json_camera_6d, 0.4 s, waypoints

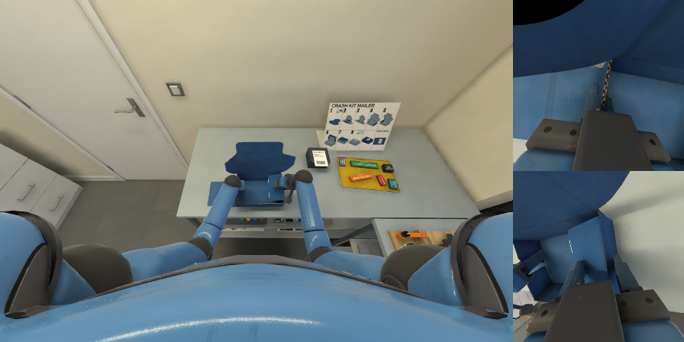R 126 84 924, -32 24 92, 94 16 29, 55. L -109 92 991, -1 17 99, 100 -1 1, 6. Base. Head 0 58. Camera 907, 0 -53 -85
{"right": {"position": [0.126, 0.084, 0.924], "rotation": [0.083, -0.958, 0.275, 0.944, 0.164, 0.286], "gripper": 0.055}, "left": {"position": [-0.109, 0.092, 0.991], "rotation": [-0.016, -0.985, 0.170, 1.000, -0.014, 0.011], "gripper": 0.006}, "base": [0.000, 0.000, 0.000], "head": [0.000, 1.013]}

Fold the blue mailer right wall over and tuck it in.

{"right": {"position": [0.121, 0.085, 0.933], "rotation": [0.020, -0.971, 0.239, 0.993, 0.048, 0.110], "gripper": 0.055}, "left": {"position": [-0.109, 0.098, 1.000], "rotation": [-0.016, -0.984, 0.178, 1.000, -0.014, 0.010], "gripper": 0.000}, "base": [0.000, 0.000, 0.000], "head": [0.001, 1.013]}
